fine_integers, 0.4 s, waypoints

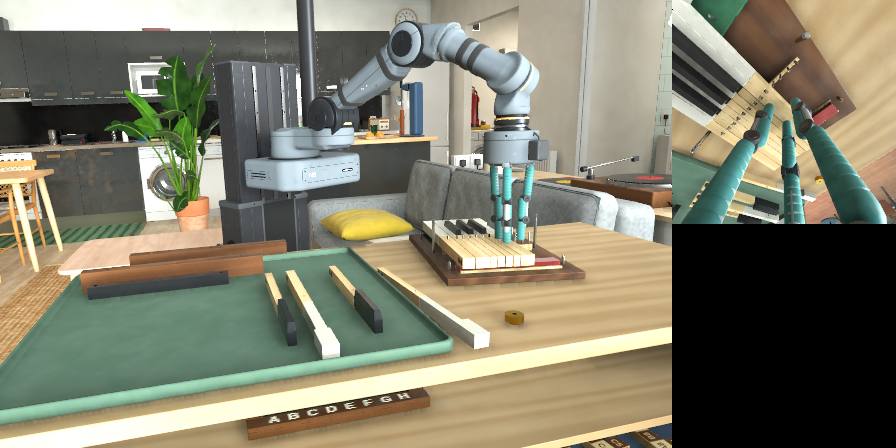R 696 7 65, 3 -4 -100, 66 75 -1, 31. Base. Camera 1149 -894 303, -71 68 -21, 70 72 -4
69586,726,6456,10853,29050,-351,3134,0,0,0

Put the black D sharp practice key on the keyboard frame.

69533,560,7112,10921,29026,-353,3132,-2,-3,-2
